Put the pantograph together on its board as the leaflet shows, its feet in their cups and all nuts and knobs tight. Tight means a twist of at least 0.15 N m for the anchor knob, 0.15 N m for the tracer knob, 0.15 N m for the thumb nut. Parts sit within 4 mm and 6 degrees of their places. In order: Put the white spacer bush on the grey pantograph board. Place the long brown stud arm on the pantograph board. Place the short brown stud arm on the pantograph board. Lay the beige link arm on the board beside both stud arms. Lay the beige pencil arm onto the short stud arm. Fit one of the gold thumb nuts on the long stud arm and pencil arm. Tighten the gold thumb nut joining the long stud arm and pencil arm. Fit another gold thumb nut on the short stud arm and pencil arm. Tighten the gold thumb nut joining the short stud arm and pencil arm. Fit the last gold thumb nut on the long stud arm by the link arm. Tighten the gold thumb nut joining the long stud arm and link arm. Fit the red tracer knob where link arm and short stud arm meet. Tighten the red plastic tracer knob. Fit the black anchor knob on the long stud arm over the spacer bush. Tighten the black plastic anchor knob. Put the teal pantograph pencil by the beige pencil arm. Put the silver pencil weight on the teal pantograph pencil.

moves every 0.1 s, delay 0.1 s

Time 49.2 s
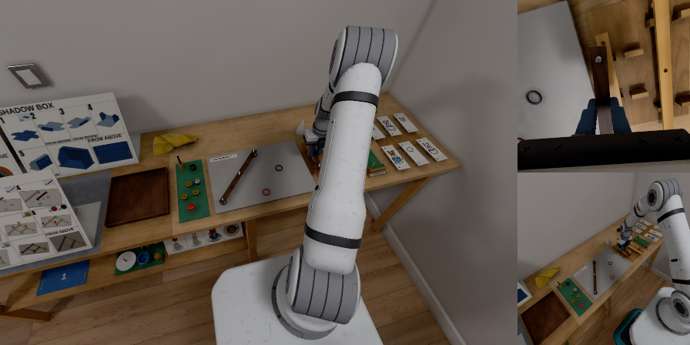C552 R555679410501600500600499508019e544550353 E486553

R470500485500512500500
R470500485499512501500
R470499485499512501500
R470499485500511500500
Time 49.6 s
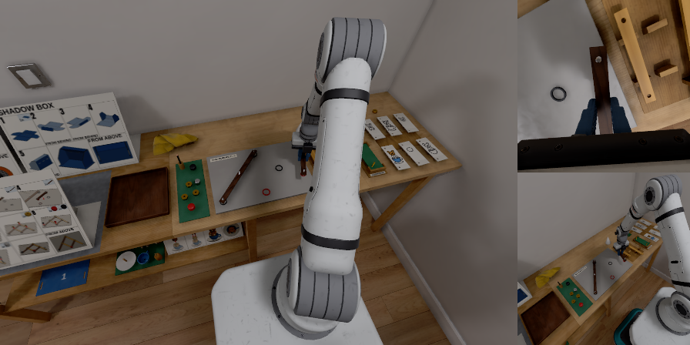C552 R542679404500600499600500490019e537546351 E486553

R470500485500511500500
R470500485500512500500
R470500486500512500500
R470499486500512501500
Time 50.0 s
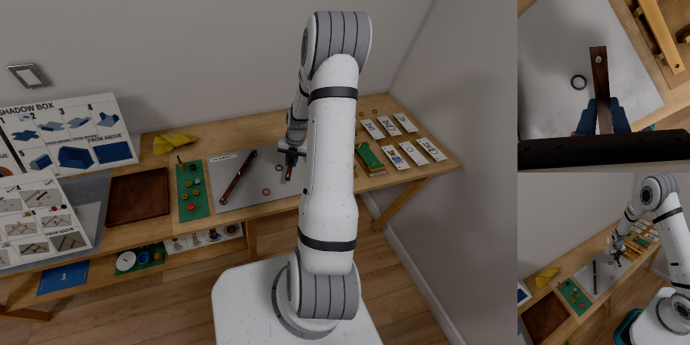C552 R529679398501600499596499473019e530543349 E486553

R470499486500511501500
R472502486500511500500
R476511489500507500500
R482519492
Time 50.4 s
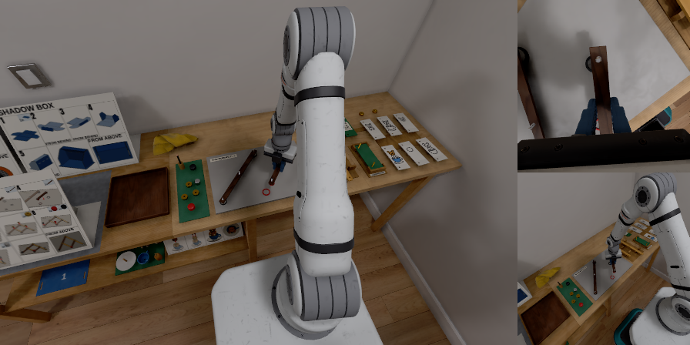C552 R517680392501600500591499458019e522541347 E486553

R491521495
R497518498
R500513499
R500508500
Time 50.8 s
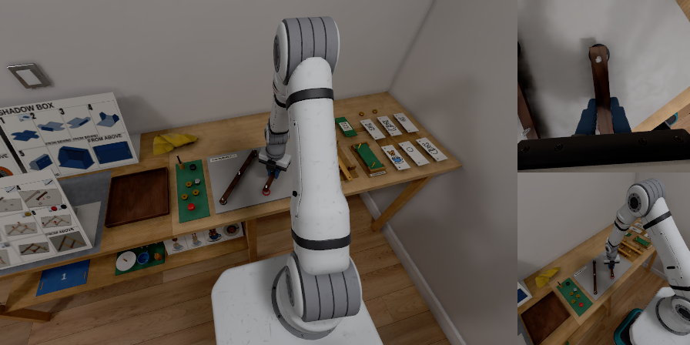C552 R513688391500600499590500457019e519546351 E486553

R500504500
hold
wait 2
R500500502
R500500503
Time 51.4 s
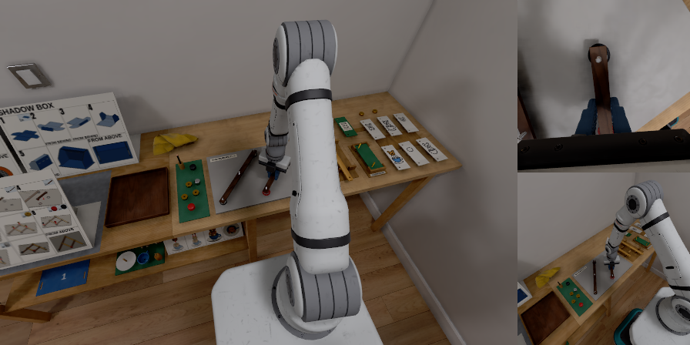C552 R513690391500600499590500457019e519548352 E486553

R500501502
R501502500
R501502499
R500502499
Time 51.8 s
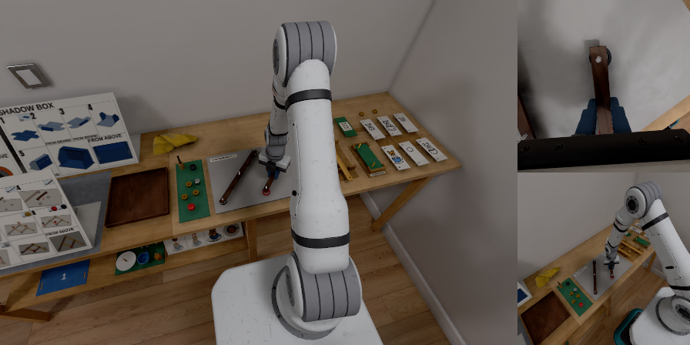C552 R513690391500600499590500457019e519548353 E486553

R500502500
R500502500
R500502500
R500502499
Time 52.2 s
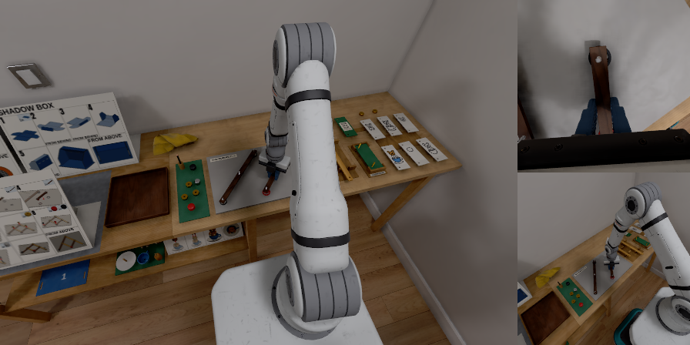C552 R513691391500600499590500457019e519549353 E486553

R500502499
hold
R500502500
R500502500
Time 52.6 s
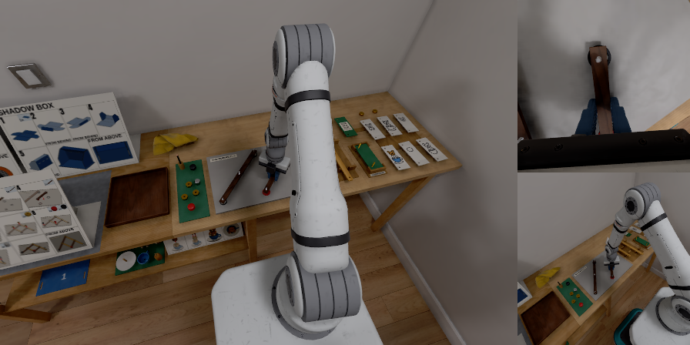C552 R513692391500600499590500457019e519550354 E486553

hold
R500500500
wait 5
R500500500500500500514
R500500500500500500511
hold
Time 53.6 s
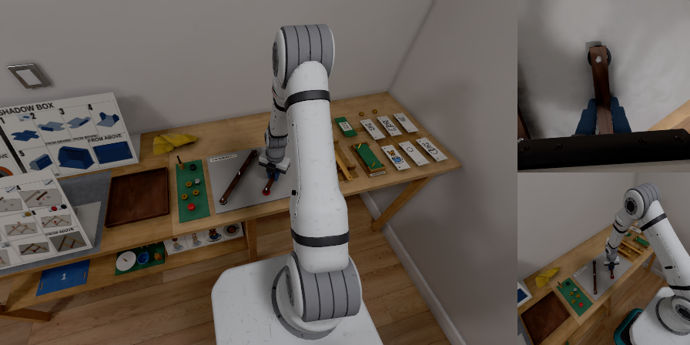C552 R513692391500600499590500457019e519550354 E486553

hold
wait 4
R500496500
R500492499
R501486499
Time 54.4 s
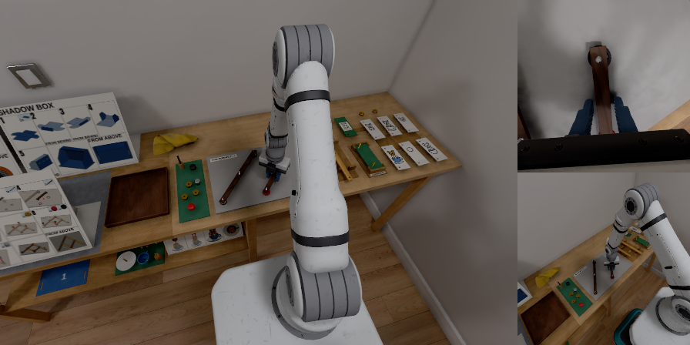C552 R513692391500600499590500457030e519550354 E486553

R501480500
R503473502
R507471504500499500500
R516478509500494500500
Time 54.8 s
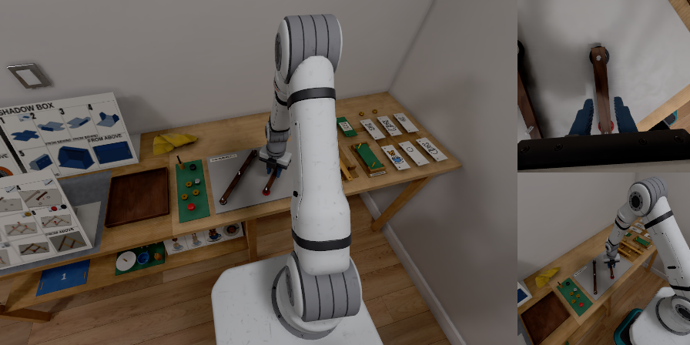C552 R514684391500600499590500457030e520544349 E486553

R524488514500489500500
R529496517500486500500
R531499517500485500500
R531500517500485500500
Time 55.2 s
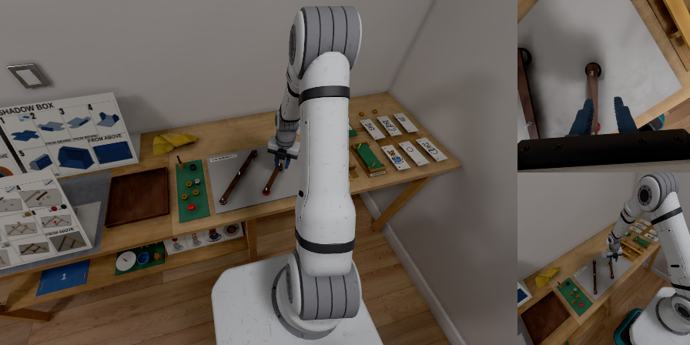C552 R523677396500600499595500470030e525541347 E486553

R531500517500485499500
R531500517500485499500
R531500516500485500500
R532500515500485500500
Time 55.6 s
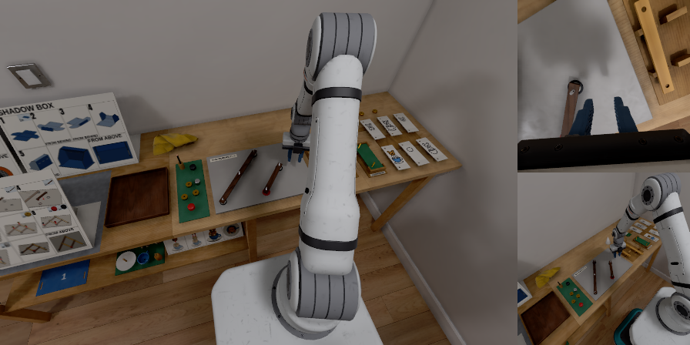C552 R536677404500600499600500492030e533545350 E486553

R532499515500485500500
R531499516500485500500
R530500517500486499500
R528504516500490499500
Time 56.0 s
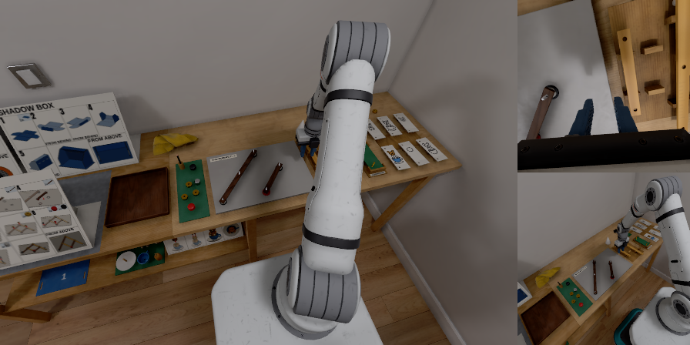C552 R550677410500600499599500515030e541549352 E486553

R525509514501494500500
R516514509
R507517503
R501514500
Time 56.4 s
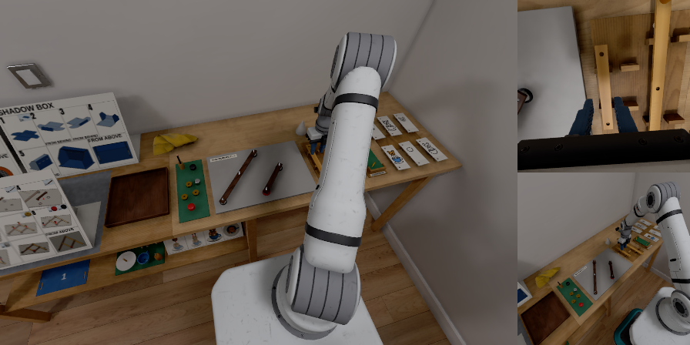C552 R560681416500600500597500525030e547555356 E486553

R500509500
hold
hold
hold
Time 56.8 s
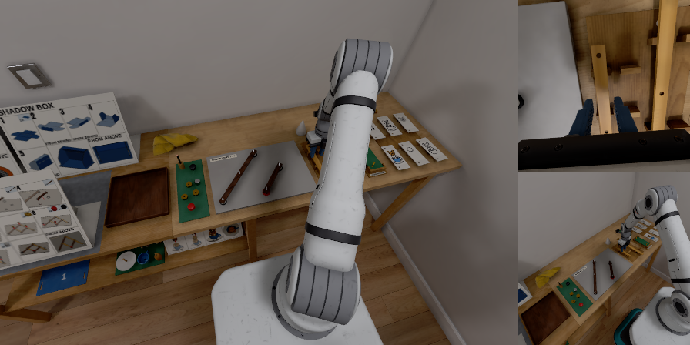C552 R560685416500600500597500525030e547557357 E486553

hold
hold
R500503500
R499506500
R499511500
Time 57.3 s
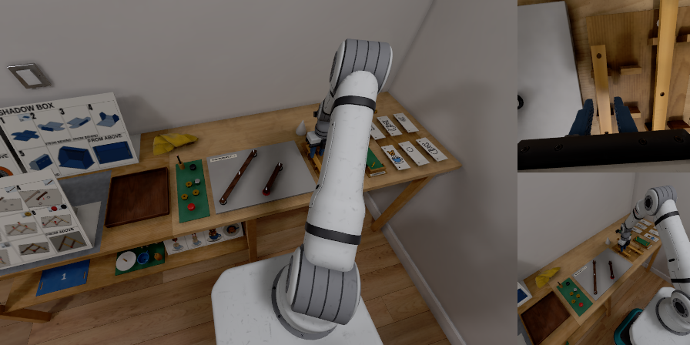C552 R560686416500600500597500525030e547558358 E486553

R499513501
R500512500
R500508500
hold
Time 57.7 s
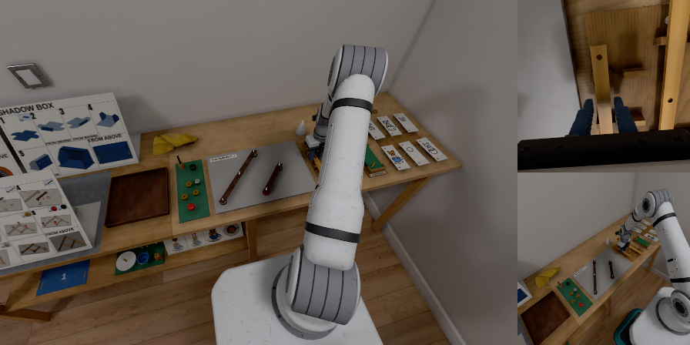C552 R560691416500600500597500525030e548561360 E486553

hold
R500500500500500500470
hold
hold
hold
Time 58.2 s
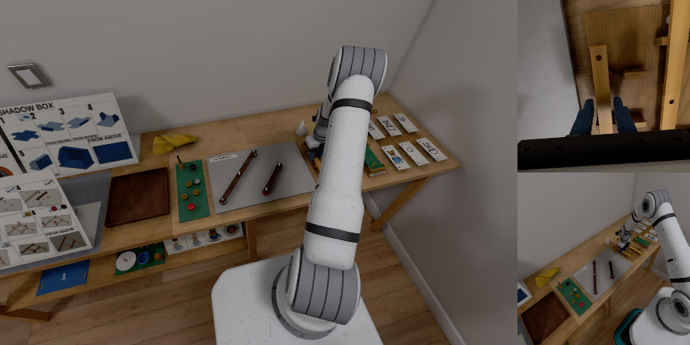C552 R560692416500600500597500525024e548562360 E486553

hold
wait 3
R500496500
R500492500
R500486500
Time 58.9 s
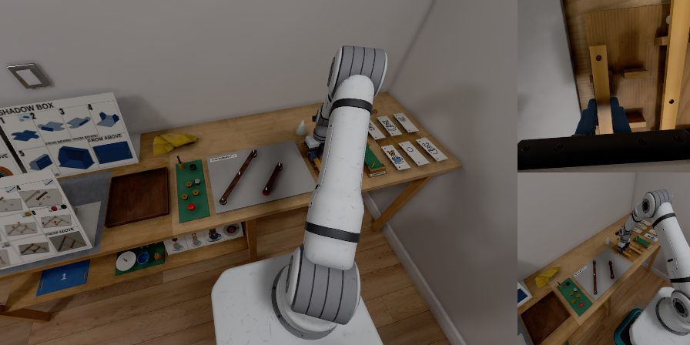C552 R560691416500600500597500525019e548561360 E486553

R500481500
R497475499
R491472496499499500500
R482479492499496500500
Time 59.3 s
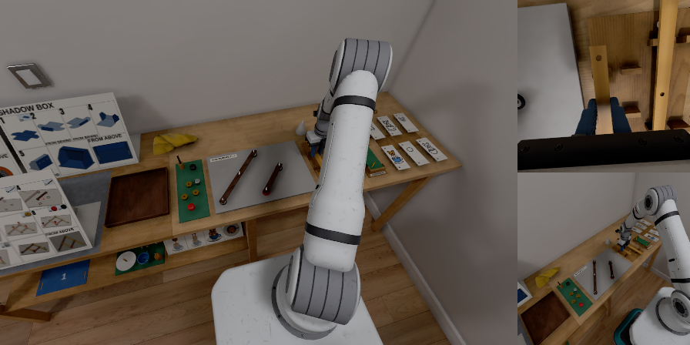C552 R559683416500600500597500525019e547556357 E486553

R474489488500492500500
R470496486500490500500
R469499485500489500500
R469500486500489500500
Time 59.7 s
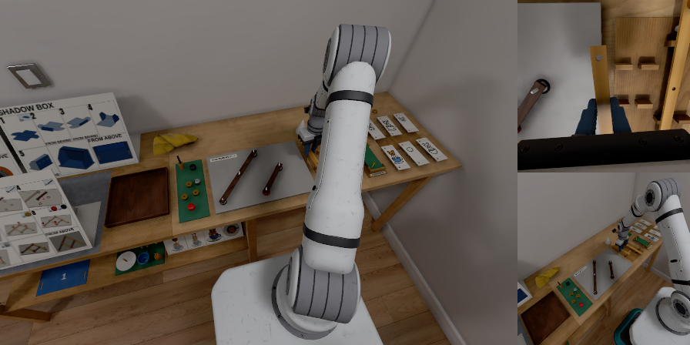C552 R550677412501600500594499535019e541549353 E486553

R469500486500490500500
R469500485499490500500
R469500485500489501500
R470499486500489501500
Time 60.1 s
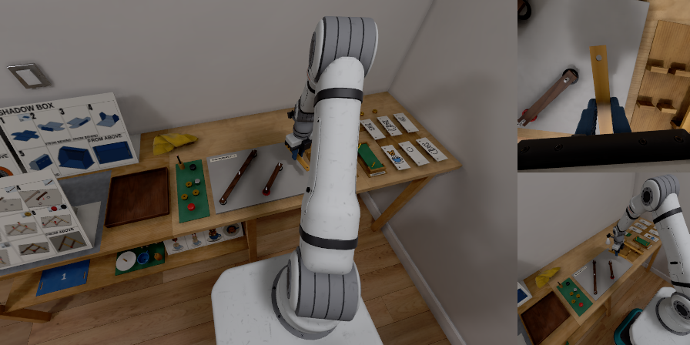C552 R536678405501600500587499549019e533546351 E486553

R470499485500489500500
R469500485500489500500
R469501485500490500500
R469500485500490500500
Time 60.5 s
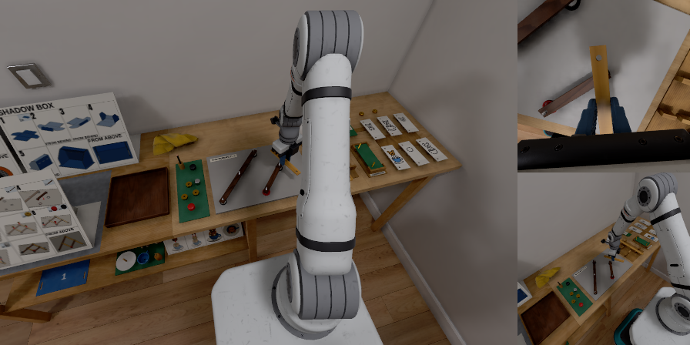C552 R523677399501600500578499563019e526543348 E486553

R469499485499489500500
R468499485499489501500
R468500485500490501500
R469499486500490500500
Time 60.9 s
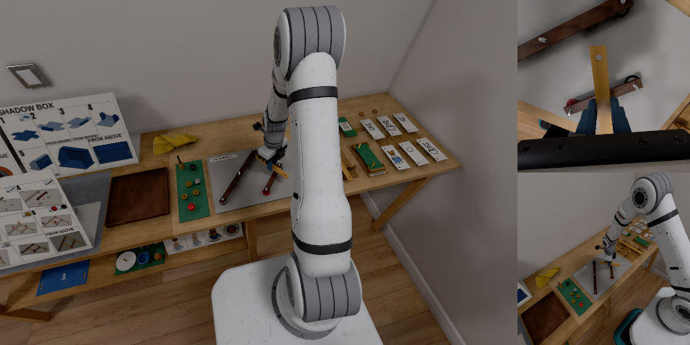C552 R510677392501600499567500574019e518541346 E486553

R469500485500491500500
R471504486
R475509488
R484514492
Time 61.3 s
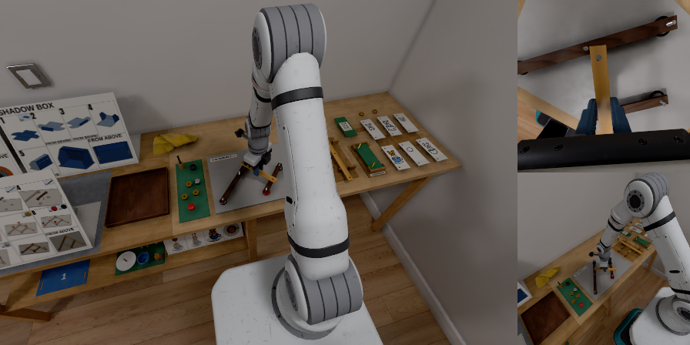C552 R497678386501600500558499581019e509540343 E486553

R493517497
R499514500
R500509500
hold
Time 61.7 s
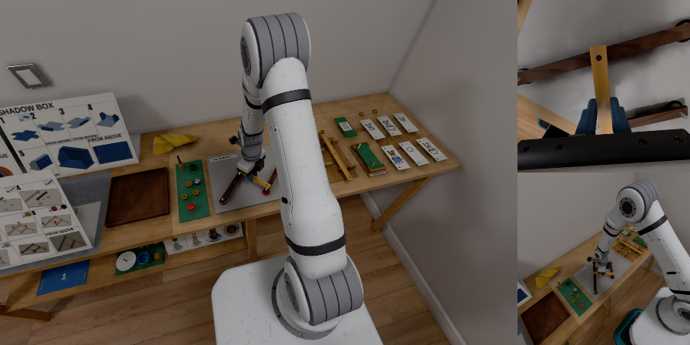C552 R493684384501600500558500581019e506544346 E486553

hold
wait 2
R501501500
hold
R500502500
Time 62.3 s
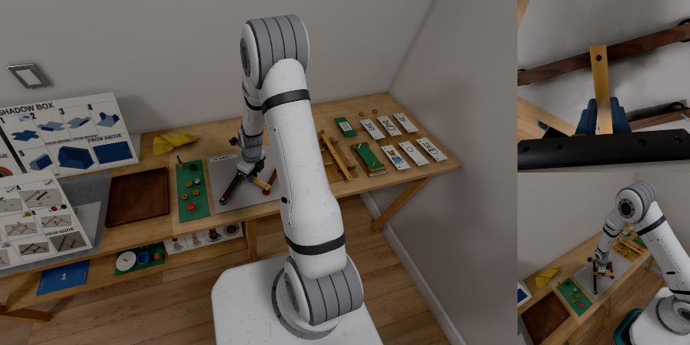C552 R493685384501600500558500581019e506545346 E486553

R500502500
R500503500
R500503500
R500502500
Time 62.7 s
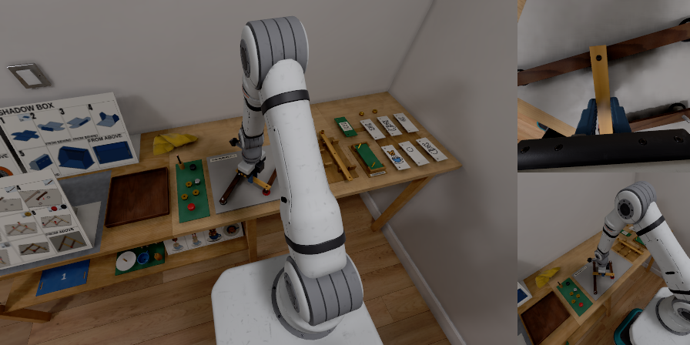C552 R493686384501600500558500581019e505545347 E486553

R500502500
R500502500
R500503500
R500503500
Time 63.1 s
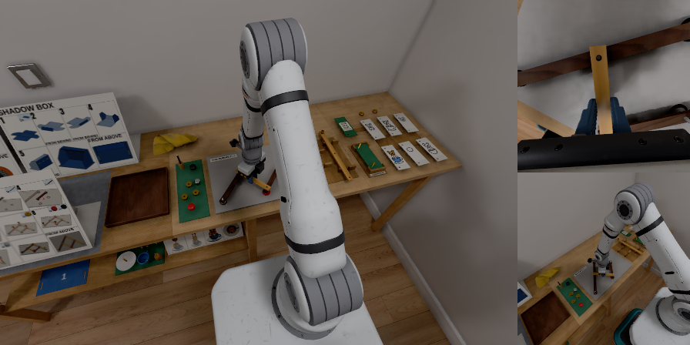C552 R493688384501600500558500581019e505546348 E486553

R500503500
R500502500
R500502500
R500502500
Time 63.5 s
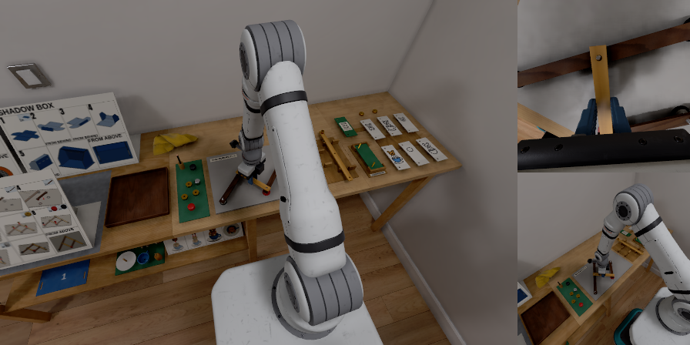C552 R493689384501600500558500581019e505547348 E486553

R500503500
R500503500
R500502500
R500502500
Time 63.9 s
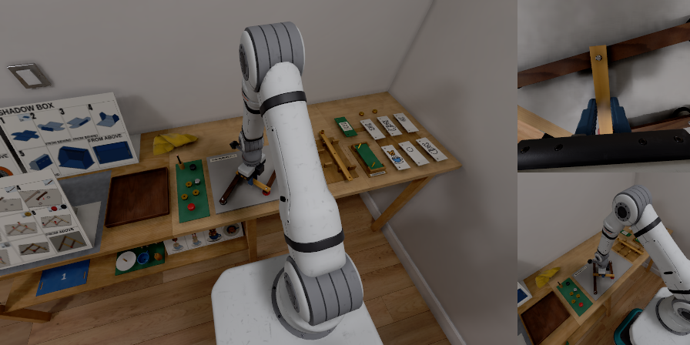C552 R493690384501600500558500581019e505548349 E486553

R500502499
hold
R500500500
hold
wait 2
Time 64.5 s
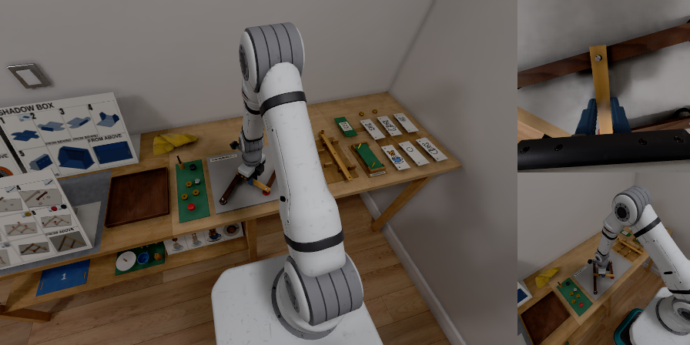C552 R493691385501600500558500581019e505548349 E486553

hold
hold
R500500499500500500514
R500500499500499500511
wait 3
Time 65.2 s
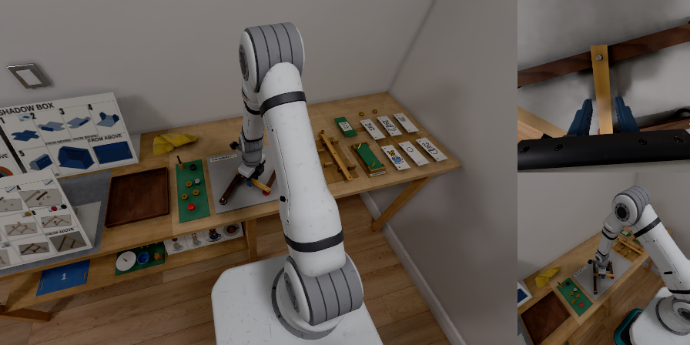C552 R493691384501600500558500582030e505548349 E486553

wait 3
R500496500
R501491500
R501484500
R501478501
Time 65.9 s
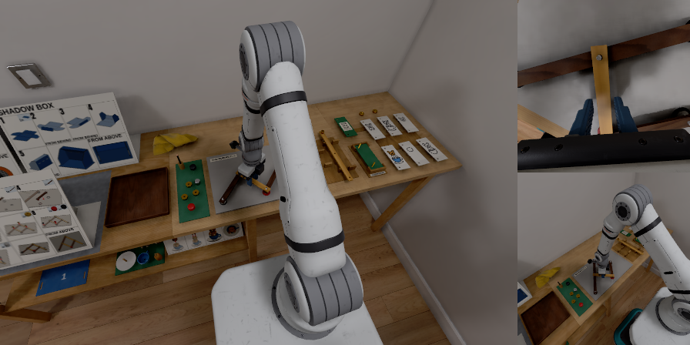C552 R493689384501600500558500582030e505547348 E486553

R507474502
R516473504500501500500
R527482507500504500500
R535493509500507500500
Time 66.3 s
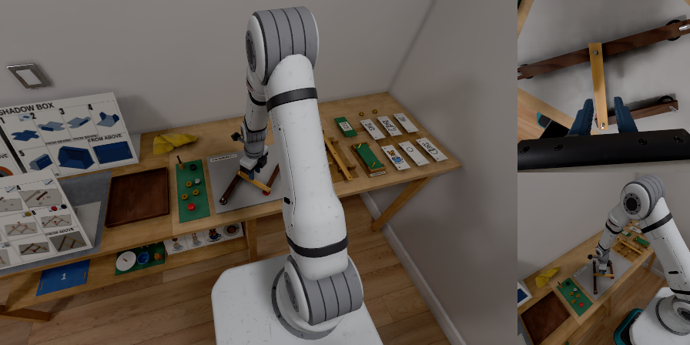C552 R496679385501600500558499581030e509540343 E486553

R538500509499508500500
R538500509500509500500
R538499509500510499500
R538499509500510499500
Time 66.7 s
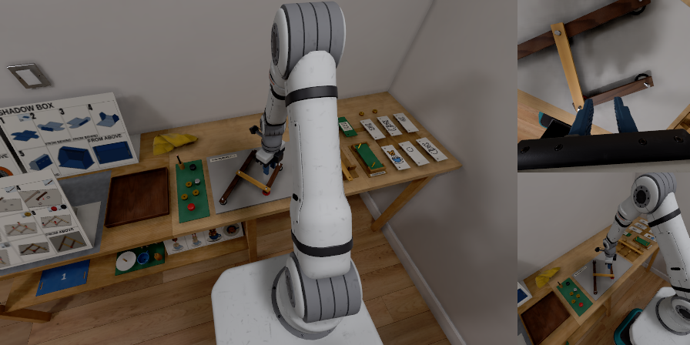C552 R511677389500600500567500574030e519539344 E486553

R538500509500510500500
R539500509500510500500
R539500509500510499500
R538500510500510499500
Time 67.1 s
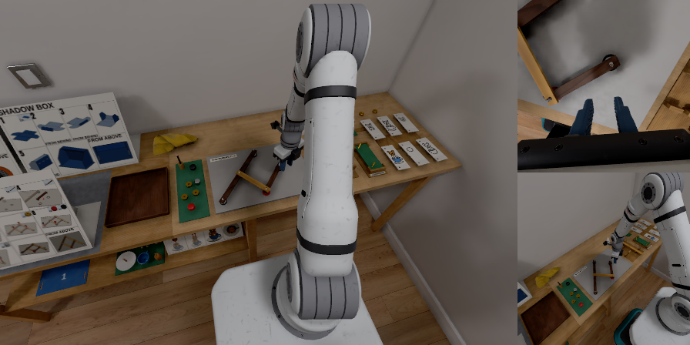C552 R528677393500600500577500563030e528540346 E486553

R538499510500510500500
R539499509500510500500
R539500509500509499500
R538500509500509499500
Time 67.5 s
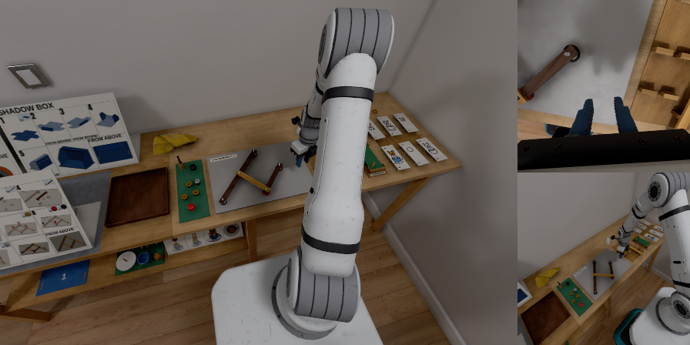C552 R544676398500600499586500551030e538542347 E486553

R538500509500510500500
R538499509501510500500
R538500509500510500500
R538500510500510499500
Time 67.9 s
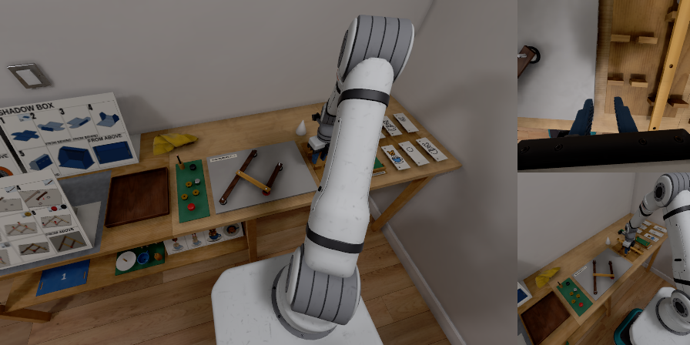C552 R560677402500600499592500539030e547545348 E486553

R539500509500509499500
R538501508500507500500
R536504508
R532509508
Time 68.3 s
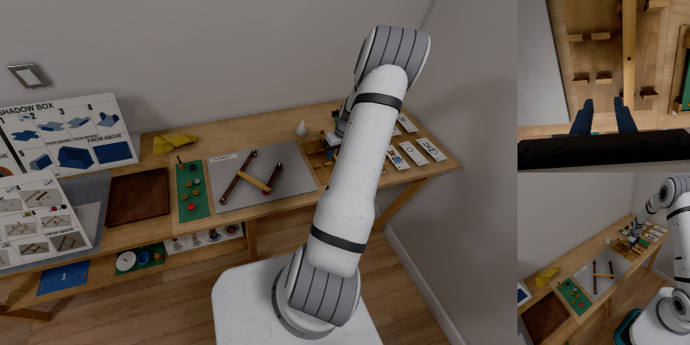C552 R577677406500600499597500526030e556550349 E486553

R521515506
R509519502
R501516500
R500510500
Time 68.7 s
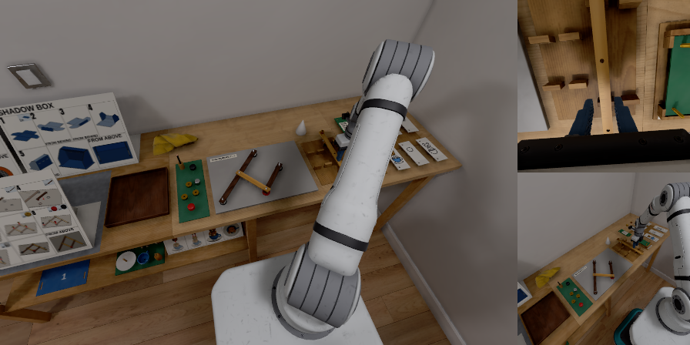C552 R586683408500600499597500526030e562556352 E486553

hold
hold
hold
hold
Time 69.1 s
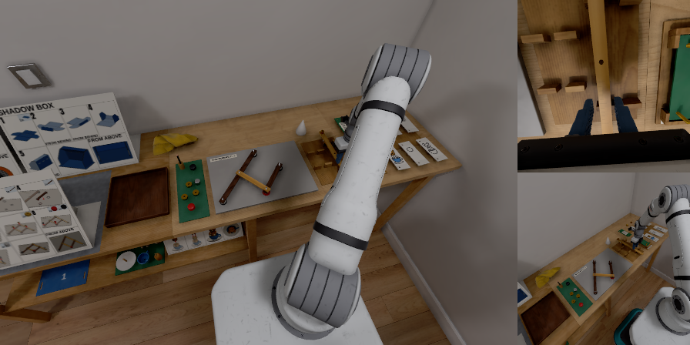C552 R586685408500600499597500526030e562558353 E486553

R500503500
R501506501
R501511501
R501514500
R500512499
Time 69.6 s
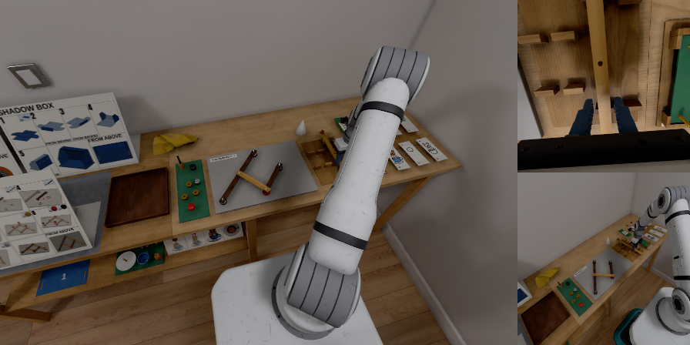C552 R586688408500600499597500526030e563560354 E486553

R500507500
hold
hold
R500500500500500500470
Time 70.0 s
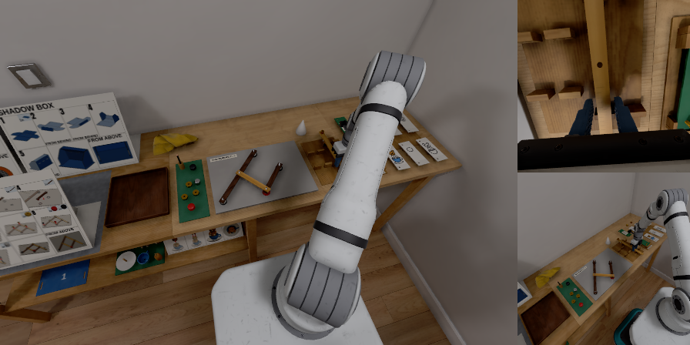C552 R586692408500600499597500526030e563562355 E486553

hold
hold
hold
hold
hold
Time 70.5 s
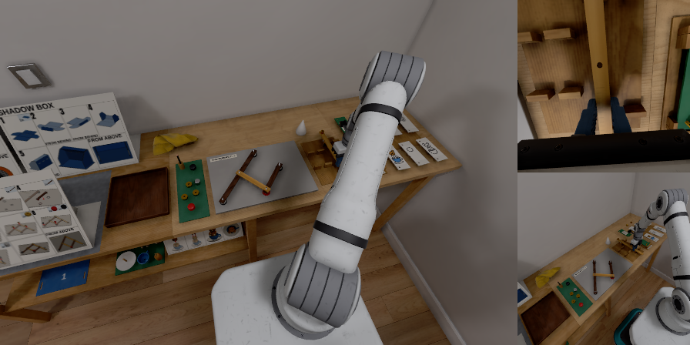C552 R586692408500600499597500526019e563562355 E486553

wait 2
R500497500
R500494500
R500490500
R500487499
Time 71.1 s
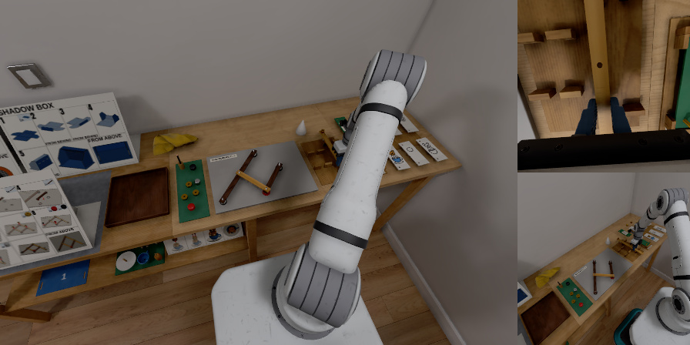C552 R586690408500600499597500526019e563562355 E486553

R500482499
R500478500500501500500
R500477500500506500500
R499477500500511500500
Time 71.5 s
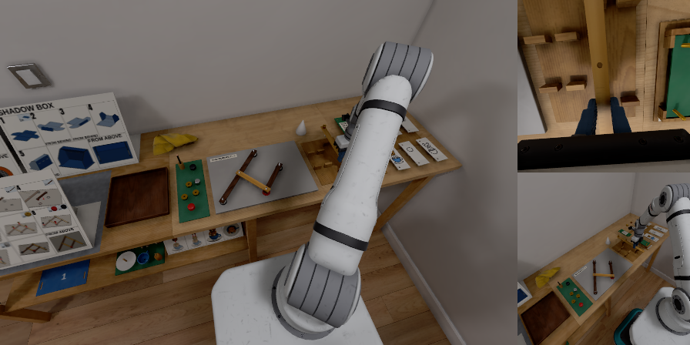C552 R586682408500600499597500524019e562557352 E486553

R496478500500515500500
R492479500500518500500
R486484501500519500500
R481490501500519500500
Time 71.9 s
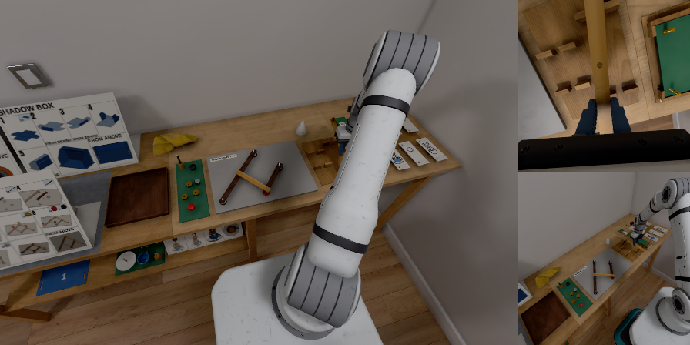C552 R584673409500600499600500501019e559551349 E486553

R479495501500519500500
R477498502500519500500
R477499502500518500500
R477499502500518500500
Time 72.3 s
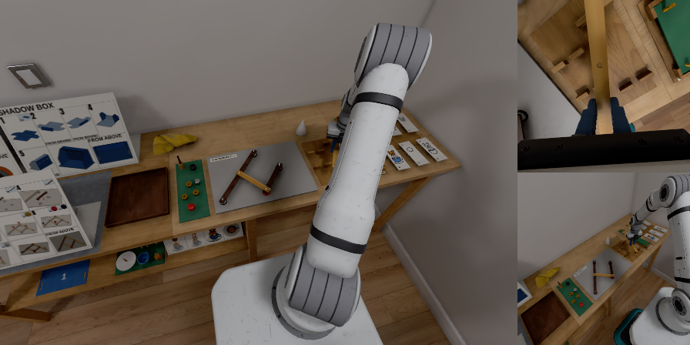C552 R574671409500600499596499473019e554548348 E486553

R478500502501519501500
R477500501501519501500
R477500501500519500500
R477499502500519500500
